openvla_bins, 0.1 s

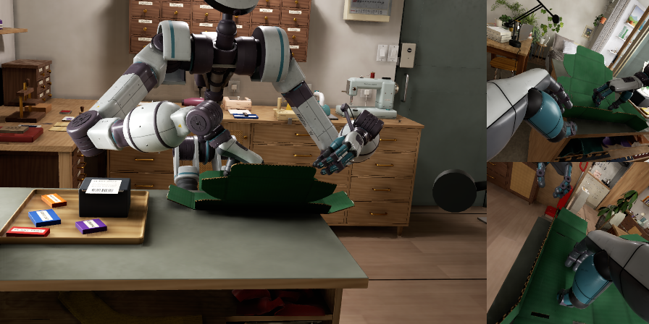R 8 93 1595, -1 97 24, 99 4 -10, 54, tips 21 21 153, 30 96 155, 6 96 154. L 241 7 1725, -83 56 -5, -19 -19 96, 30, tips 21 -33 153, 30 -83 154, 6 -83 154. Base. Camera 1361, 6 -97 -24

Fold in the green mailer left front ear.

128 128 128 128 128 128 118 128 128 128 128 128 128 128 128 128 135 135 131 131 127 129 65 128 128 128 128 128 128 128 128 128 128 128 128
